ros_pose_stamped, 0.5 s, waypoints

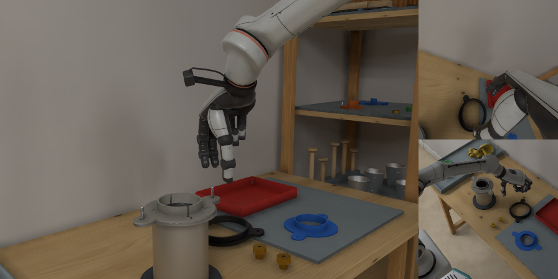R 695 -28 177, 0 -4 -100, 92 -39 2, 98, tips 21 5 177, 33 124 178, 9 126 178, -14 57 94, -30 56 85. Base. Camera 27 574 404, 74 -64 -18, -65 -76 0
pose: {position: {x: 0.6953, y: -0.0284, z: 0.1774}, orientation: {x: 0.835, y: 0.550, z: -0.009, w: 0.017}}
gripper: {position: 0.0982}
thumb: {thumb_x: 0.0214, thumb_y: 0.0054, thumb_z: 0.1769}
index: {index_x: 0.0332, index_y: 0.1240, index_z: 0.1782}
middle: {middle_x: 0.0088, middle_y: 0.1258, middle_z: 0.1780}
ring: {ring_x: -0.0139, ring_y: 0.0571, ring_z: 0.0940}
little: {little_x: -0.0304, little_y: 0.0555, little_z: 0.0850}
base: {forward: 0.0000, left: 0.0000, turn_left: 0.000}

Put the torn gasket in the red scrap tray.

pose: {position: {x: 0.6442, y: 0.0686, z: 0.2174}, orientation: {x: 0.917, y: 0.399, z: -0.005, w: 0.010}}
gripper: {position: 0.0872}
thumb: {thumb_x: 0.0214, thumb_y: 0.0112, thumb_z: 0.1769}
index: {index_x: 0.0332, index_y: 0.1224, index_z: 0.1782}
middle: {middle_x: 0.0087, middle_y: 0.1223, middle_z: 0.1780}
ring: {ring_x: -0.0141, ring_y: 0.0571, ring_z: 0.0945}
little: {little_x: -0.0304, little_y: 0.0555, little_z: 0.0840}
base: {forward: 0.0001, left: -0.0001, turn_left: 0.000}
